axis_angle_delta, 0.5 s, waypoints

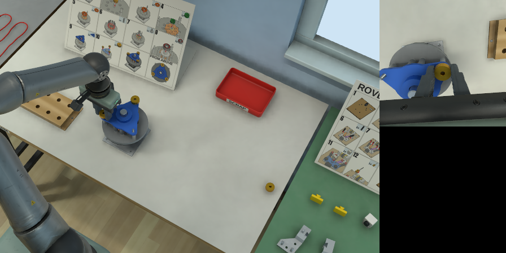R 449 166 951, 0 0 -100, 3 100 0, 25. Base. Camera -184 -446 2303, 46 24 -86, 51 -86 3

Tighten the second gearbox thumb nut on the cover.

position: 0.0 0.0 0.0; rotation: -0.19 0.06 0.98 0.3; gripper: 4.0
base: 0.0 0.1 0.0
